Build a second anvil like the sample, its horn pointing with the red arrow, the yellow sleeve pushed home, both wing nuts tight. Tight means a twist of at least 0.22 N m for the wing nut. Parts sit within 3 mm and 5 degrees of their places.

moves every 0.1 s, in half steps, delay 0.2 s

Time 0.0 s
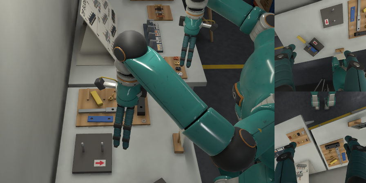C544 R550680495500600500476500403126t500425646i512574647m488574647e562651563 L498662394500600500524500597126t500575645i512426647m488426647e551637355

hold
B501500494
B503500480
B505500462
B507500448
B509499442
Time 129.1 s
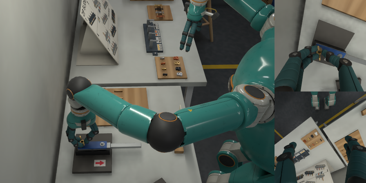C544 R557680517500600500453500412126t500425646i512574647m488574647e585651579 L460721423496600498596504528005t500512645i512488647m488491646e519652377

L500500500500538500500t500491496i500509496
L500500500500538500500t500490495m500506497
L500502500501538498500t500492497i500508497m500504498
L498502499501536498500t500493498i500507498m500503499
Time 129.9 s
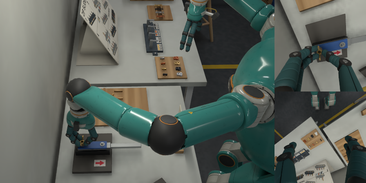C544 R557680517500600500453500412126t500425646i512574647m488574647e585651579 L460721423496600501595504468005t500512646i512488647m488491646e520654376

Lt500491496m500505498
Lt500492497i500508497m500504499
Lt500491496m500504498
Lt500490496i500509497m500505498
hold
Li500509496
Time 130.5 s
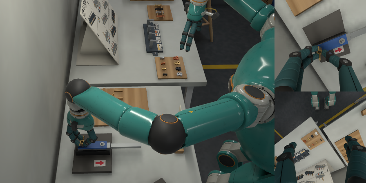C544 R557680517500600500453500412126t500425646i512574647m488574647e585651579 L460721423497600502591504459007t500513645i512487646m488490646e520653376

hold
hold
Lt500492496i500507497m500504498
Lt500497499i500503499m500501499
Lt500501500i500499500m500499500
Lt500502500i500498500m500498500
Lt500503500i500497500m500497500
Lt500504500i500496500m500495500
Lt500511500i500488500m500486500
Lt500516500i500484500m500482501
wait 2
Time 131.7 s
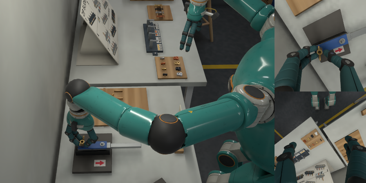C544 R557680517500600500453500412126t500425646i512574647m488574647e585651579 L460721423497600502591504459023t500521646i512480646m488481646e520653376

hold
hold
Lm500499500
hold
hold
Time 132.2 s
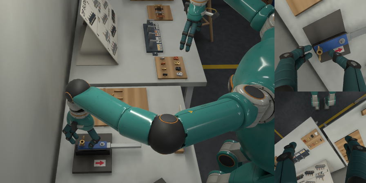C544 R557680517500600500453500412126t500425646i512574647m488574647e585651579 L460721423497600502591504459045t500532645i512469646m488470647e520653376

L497500501499486497500
L497500503498468493500
L497500503498438493500
L497500501499410497500
L498500499500398500500
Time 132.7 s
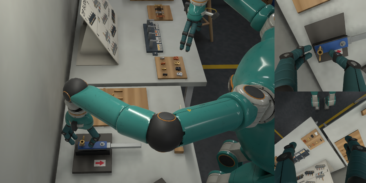C544 R557680517500600500453500412126t500425646i512574647m488574647e585651579 L459721423500600500599500484045t500532645i512469646m488470647e518653378

L501500498500396500500e502492501
L500500500500394500500
L501500503500394500500
L502502501500394500500
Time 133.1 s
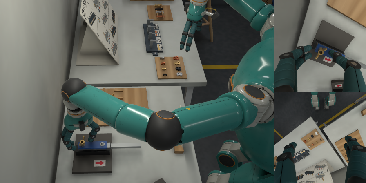C544 R557679517500600500453500412126t500425646i512574647m488574647e585651579 L459721423500600500586500550045t500532645i512469646m488470647e518652379

L500500500500394500500
L500500500500396500500e501494503
L500500500500396500500
L500498500500394500500
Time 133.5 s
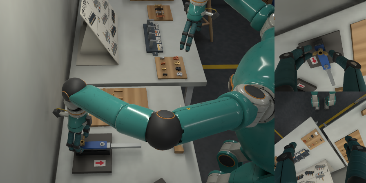C544 R557680517500600500453500412126t500425646i512574647m488574647e585651579 L459722423500600500523500597045t500532645i512469646m488470647e518652379

L500500500498394499500
L500502500498396499500e498494506
L500500500500396500500
L500498500500394500500
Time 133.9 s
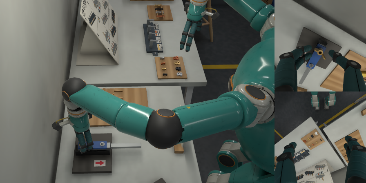C544 R557680517500600500453500412126t500425646i512574647m488574647e585651579 L459722423500600500446501584045t500532645i512469646m488470647e518651379

L503500499500394500500
L502500501500394500500e502494501
L500500500500394500500
L500500500500396500500
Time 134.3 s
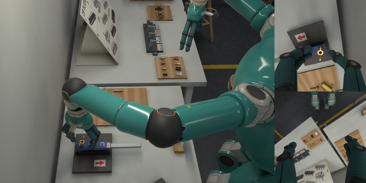C544 R557680517500600500453500412126t500425646i512574647m488574647e585651579 L459722423500600500400500509045t500532645i512469646m488470647e518650379

L500502500500396500500
L500500500500394500500e501492503
L500500500500394500500
L500498500500394500500
